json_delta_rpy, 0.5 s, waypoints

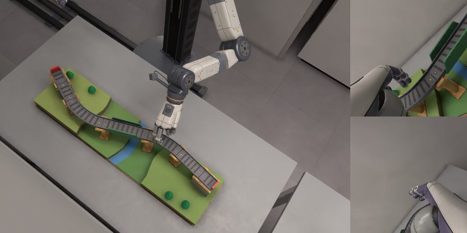R 484 -15 1172, 37 93 -4, 91 -37 -22, 96, tips 15 -12 123, 21 106 124, 4 106 125, -13 107 122, -28 104 102. L 546 515 942, 5 23 -97, -96 -24 -11, 69, tips 15 -4 124, 24 -89 125, 6 -89 125, -10 -41 65, -22 -40 59. Base. Camera 889 782 2033, -34 -24 -91, -70 71 8

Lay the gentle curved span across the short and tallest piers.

{"right": {"position": {"x": -1.1, "y": -0.2, "z": 0.4}}, "left": {"position": {"x": -83.0, "y": -76.2, "z": 49.7}, "rotation": {"roll": -2.7, "pitch": -8.0, "yaw": -0.8}, "grip": 0.73, "thumb": {"thumb_x": 0.1, "thumb_y": 0.8, "thumb_z": 0.0}, "index": {"index_x": -0.1, "index_y": -0.4, "index_z": 0.0}, "middle": {"middle_x": 0.0, "middle_y": -0.9, "middle_z": 0.0}, "ring": {"ring_x": 0.0, "ring_y": 0.5, "ring_z": 1.4}, "little": {"little_x": 0.0, "little_y": 1.0, "little_z": 1.0}}, "base": {"forward": 0.1, "left": -0.1, "turn_left": 0.0}}
